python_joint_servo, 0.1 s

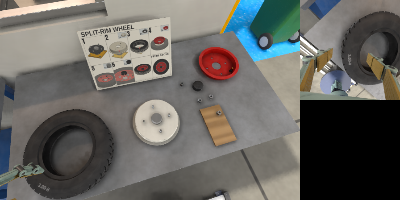R joints -35 29 107 -17 47 23, 642 341 937, 9 -21 -97, 41 -88 23, 118. Torso joints 6. Base. Camera 450 -39 1575, 35 -23 -91, -52 -85 1
arm.servo_j([-0.614, 0.513, 1.876, -0.305, 0.824, 0.394])
arm.gripper.move(0.118)
torso.move(0.006)
base.move(0.000, 0.000, 0.000)

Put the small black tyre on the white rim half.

arm.servo_j([-0.602, 0.547, 1.912, -0.327, 0.753, 0.413])
